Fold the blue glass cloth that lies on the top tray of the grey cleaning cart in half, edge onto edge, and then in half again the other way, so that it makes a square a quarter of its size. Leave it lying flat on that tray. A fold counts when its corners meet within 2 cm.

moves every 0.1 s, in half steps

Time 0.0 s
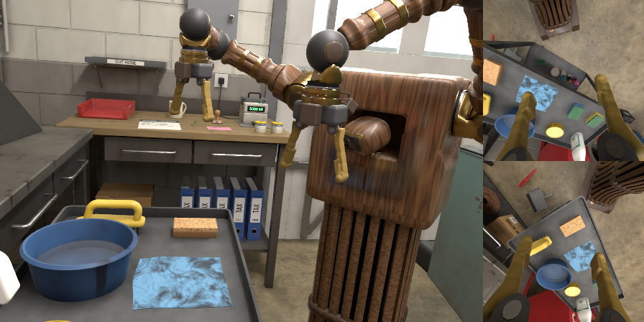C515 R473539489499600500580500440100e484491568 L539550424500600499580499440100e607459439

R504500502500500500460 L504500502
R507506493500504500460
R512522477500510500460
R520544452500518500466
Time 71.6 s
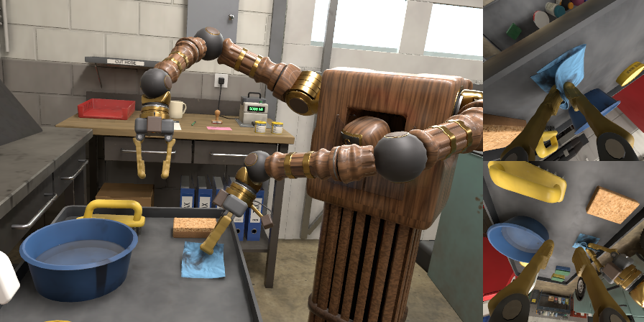C515 R456570464507593463599499517034e480491554 L490604442452580463507462408003e581538428

hold
L503510508
hold
hold
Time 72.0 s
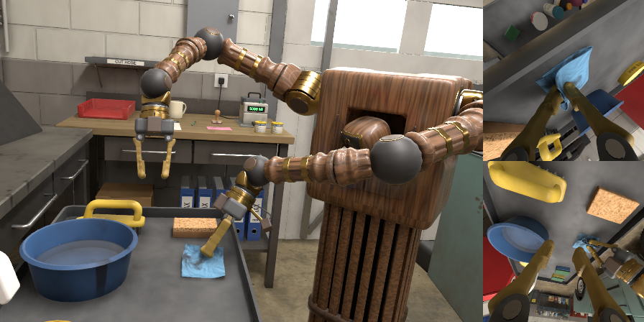C515 R456570464507593463599499517034e480491554 L490606443452579462507460409003e580540431

hold
hold
hold
hold
L506500501
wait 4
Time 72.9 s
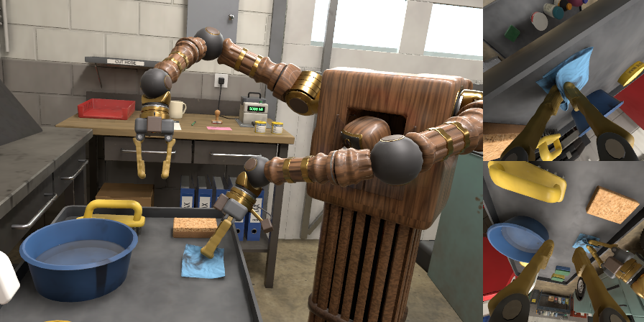C515 R456570464507593463599499517034e480491554 L490606443452579462507460409003e580540430

L503492506498500500520
L503484510500500500500
L500474520504500500500
L500466526512500499500
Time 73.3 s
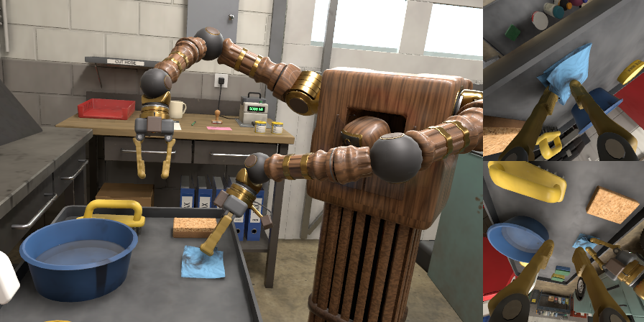C515 R456570464507593463599499517034e480491554 L490604444452579462507460408023e580539431

L501456530522498498500
L501448528531496495500
L502446518533494495500
L503452510533494495500
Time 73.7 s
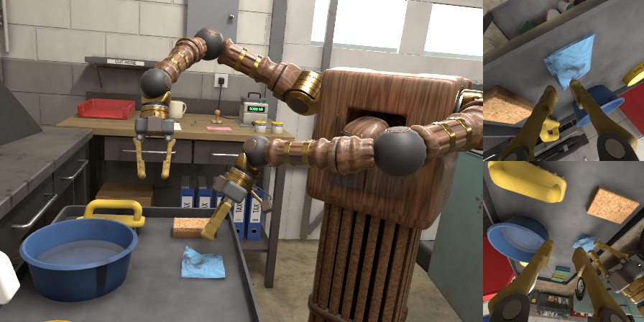C515 R456570464507593463599499517034e480491554 L489596448455585474508475404023e580535429

L504466502
hold
L504492502504498498500
hold
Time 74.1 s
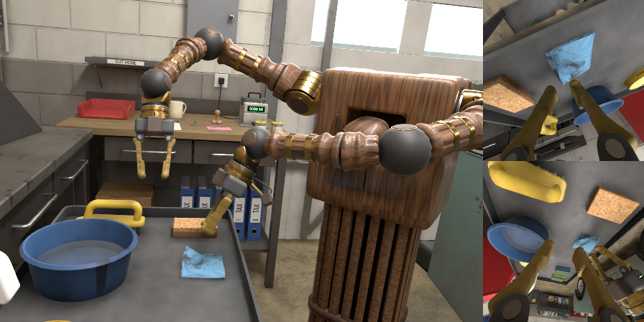C515 R456570464507593463599499517034e480491554 L489593448456588480510482402023e581534427

hold
hold
R518510496506502503500 L515488489504500500500e513514485
R536524485510502503500 L526476474508498501500e527510464
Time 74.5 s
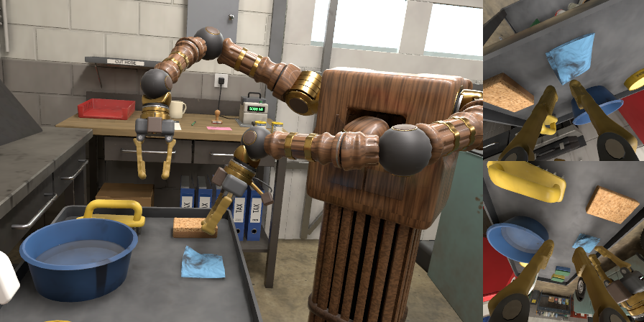C515 R457571463507593464599499516034e480491553 L490592448456588481510483402023e582534426

R559544469518504504500 L543460452514498501500
R574558457524506504500 L552450436518496500500
R583568449530506505500 L556446433520496500500
R589574448532506505500 L554448437520496500500
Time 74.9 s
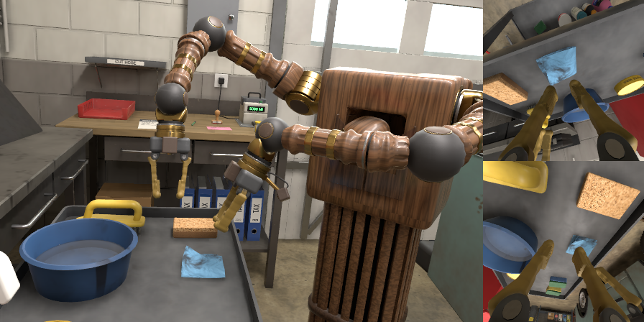C515 R468581456504597477599499514034e482485537 L498585438456589488512493401023e590532415

R589576448532506505500 L547456448516496499500
R589576450530506505500 L536464461512498499500
R580578457528504505500e534552344 L524476478
R572578464526502504500 L513488491504500500500
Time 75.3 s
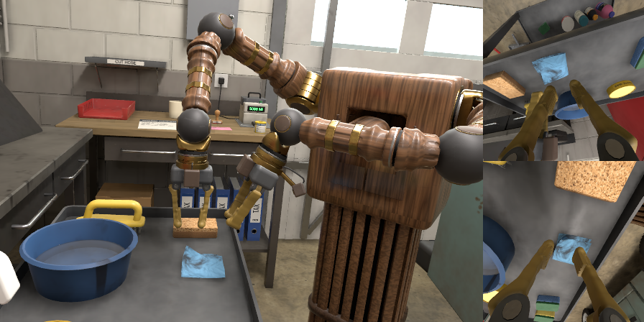C515 R481593448501600494599500511034e488484512 L503580431456590494513499401023e598530407

R550570477
R530560485510500501500
R507550495
R490542497
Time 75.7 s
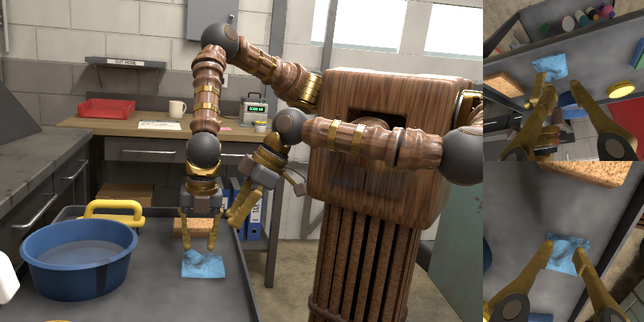C515 R486603445501600501599499511034e491491500 L503580431456590494513500401023e598530406

R486536501
R488528501
R492520501
R498514504
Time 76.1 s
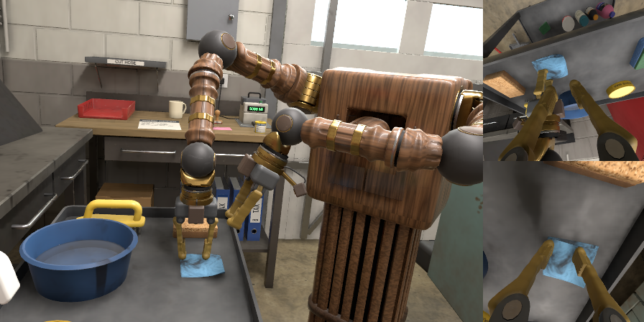C515 R484608444501600501599499510034e490495498 L503580431456590494513500401023e598530406

hold
hold
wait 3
R500490502
R500476504498500502500
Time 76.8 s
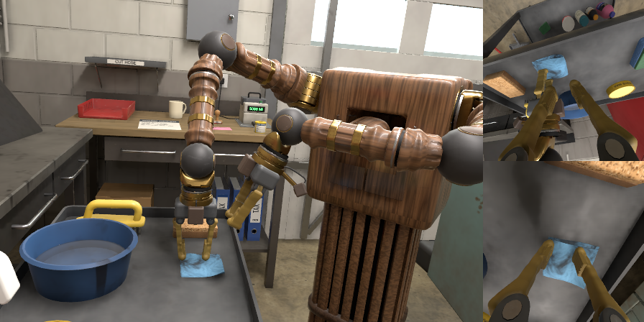C515 R484608444501600500599499511034e490496498 L503580431456590494513500401023e598530406

R495454508494500501500
R489434515488500501500
R478416526484500501500e474474564
R465404535478500498500e468474587
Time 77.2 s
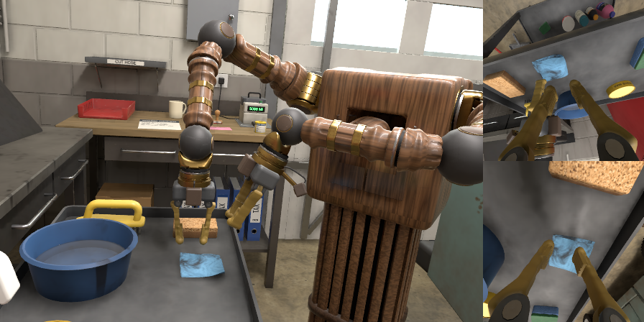C515 R481598446501600494599500510034e489489505 L503580431456590494513500401023e598530406

R454400544474500498500e464478607
R447404549470500497500e465490617
R445412549472500497500e467504615
R447422547474500498500
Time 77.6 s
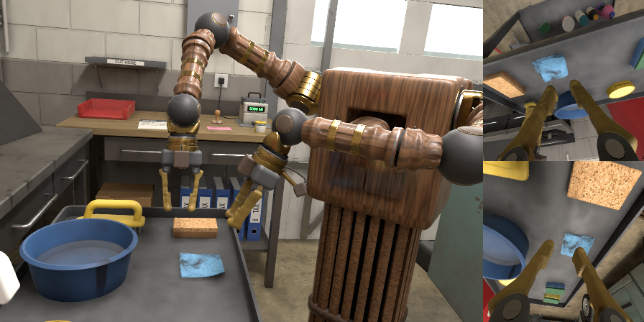C515 R472583453502598478599500510034e484483526 L503580431456590494513500401023e598530406

R456436540480500498500
R467450533484500499500
R482470522
R493484513
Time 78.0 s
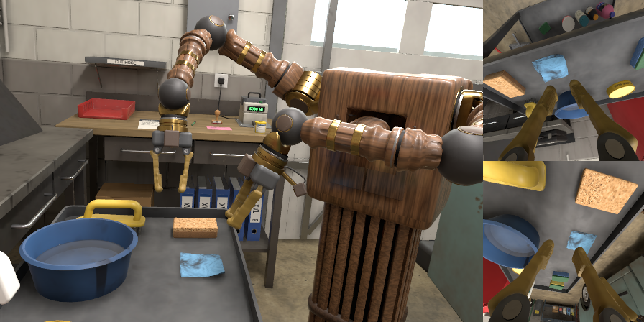C515 R467576458504595470599500511034e482484541 L503580431456590494513500401023e598530406

hold
hold
hold
L497516506501500492500
L493536509502502482500
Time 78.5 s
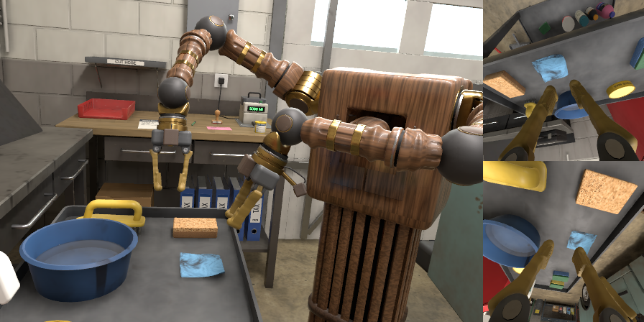C515 R467575458504595470599500511034e482484542 L503580431457590494513500401023e598530407

L485564513503504470500
L480582516503504464500
L480590518503504462500
L484586517503504468500
